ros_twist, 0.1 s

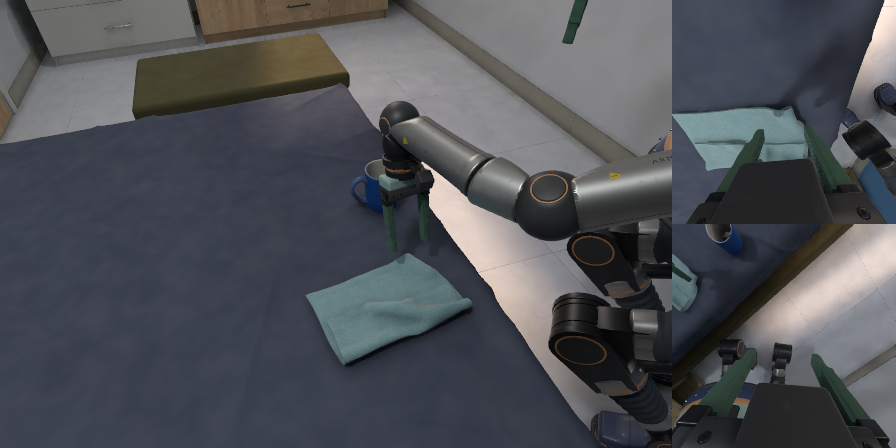R 359 -139 348, 1 0 -100, 0 -100 0, 80. L 514 237 60, -21 17 -96, -61 -79 -1, 57. Camera 327 816 657, 38 -63 -68, -88 -48 -4

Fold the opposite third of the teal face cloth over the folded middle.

right_twist: {linear: {x: 0.000, y: 0.000, z: 0.000}, angular: {x: 0.00, y: 0.00, z: 0.00}}
right_gripper: {position: 0.080}
left_twist: {linear: {x: 0.015, y: -0.012, z: -0.023}, angular: {x: 0.00, y: 0.00, z: 0.00}}
left_gripper: {position: 0.057}
